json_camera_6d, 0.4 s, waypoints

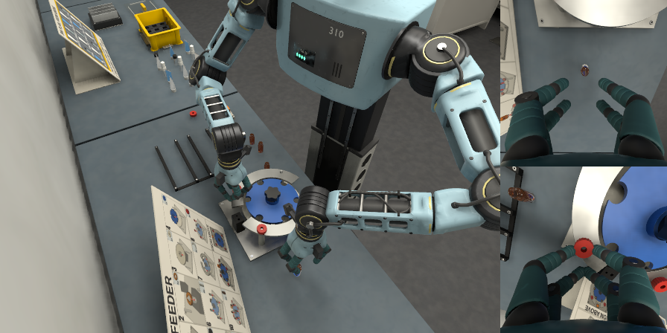R -51 76 1006, 2 66 75, 83 42 -38, 20, tips 18 -18 130, 19 19 130, -19 5 130, -19 -4 130. L 128 225 845, 2 65 76, 89 -36 29, 40, tips 19 28 131, 19 -29 131, -19 -28 131, -19 28 131. Base. Camera 1753, -2 -65 -76
{"right": {"position": [-0.051, 0.076, 1.006], "rotation": [0.565, -0.629, 0.534, 0.825, 0.417, -0.381], "gripper": 0.020, "thumb": [0.018, -0.018, 0.130], "index": [0.019, 0.019, 0.130], "middle": [-0.019, 0.005, 0.130], "ring": [-0.019, -0.004, 0.130]}, "left": {"position": [0.128, 0.225, 0.845], "rotation": [-0.460, -0.669, 0.584, 0.888, -0.360, 0.288], "gripper": 0.040, "thumb": [0.019, 0.028, 0.131], "index": [0.019, -0.029, 0.131], "middle": [-0.019, -0.028, 0.131], "ring": [-0.019, 0.028, 0.131]}, "base": [0.000, 0.000, 0.000]}

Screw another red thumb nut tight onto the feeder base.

{"right": {"position": [-0.052, 0.073, 1.010], "rotation": [0.641, -0.593, 0.488, 0.767, 0.477, -0.428], "gripper": 0.006, "thumb": [0.019, 0.004, 0.120], "index": [0.013, -0.016, 0.109], "middle": [-0.019, -0.026, 0.107], "ring": [-0.019, 0.027, 0.106]}, "left": {"position": [0.129, 0.224, 0.845], "rotation": [-0.460, -0.668, 0.585, 0.888, -0.359, 0.289], "gripper": 0.040, "thumb": [0.019, 0.028, 0.131], "index": [0.019, -0.029, 0.131], "middle": [-0.019, -0.028, 0.131], "ring": [-0.019, 0.028, 0.131]}, "base": [0.000, 0.000, 0.000]}
